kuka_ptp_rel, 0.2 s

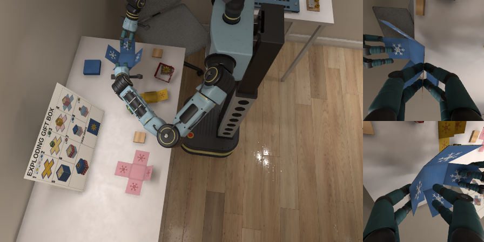R joints 113 36 -130 103 -71 31 145, 521 -65 993, 24 45 -86, -4 89 45, 35, tips 19 -26 131, 19 25 131, -19 25 131, -19 -25 131. L joints 47 51 -59 103 91 -46 -46, 518 80 975, 28 -72 -63, -5 65 -76, 0, tips 19 6 131, 19 -5 131, -19 -7 130, -19 4 131. Torso joints 755. Base. Camera 165 760 2118, 3 -37 -93, -99 -13 2

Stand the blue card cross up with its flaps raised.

R: PTP_REL {A1 2.68, A2 3.07, A3 0.51, A4 2.39, A5 1.03, A6 2.50, A7 -0.92}
R: GRIP(35.3)
L: SET_middle({middle_x 1.0, middle_y -0.7, middle_z 1.2})
